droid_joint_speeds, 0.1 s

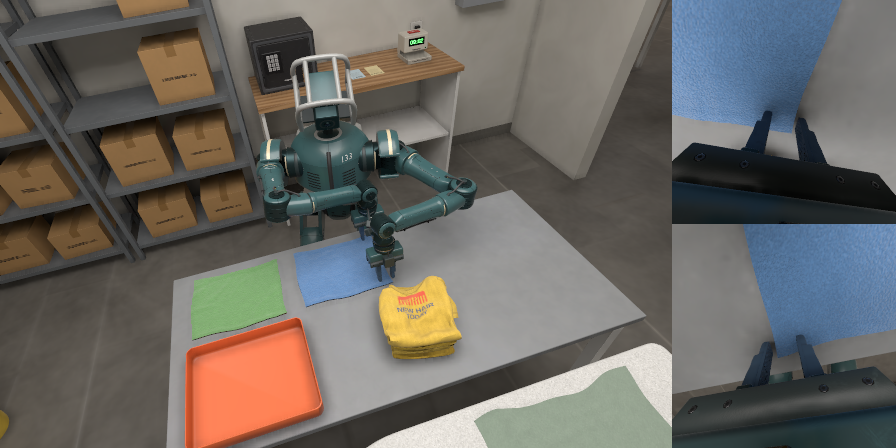R joints 98 -9 -96 105 -84 82 -82, 252 120 819, 0 0 -100, 26 -97 0, 34. L joints 86 43 -86 110 -98 91 -98, 448 165 819, 10 3 -99, -27 96 0, 34. Torso joints 256. Base. Camera 1266 86 1818, -74 -6 -68, 0 100 -9

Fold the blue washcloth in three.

[-0.01, 0.00, -0.02, 0.00, -0.01, -0.01, 0.00, 0.69, -0.02, 0.00, -0.01, 0.00, -0.03, -0.02, 0.00, 0.69, 0.000, 0.000, 0.000, 0.00]
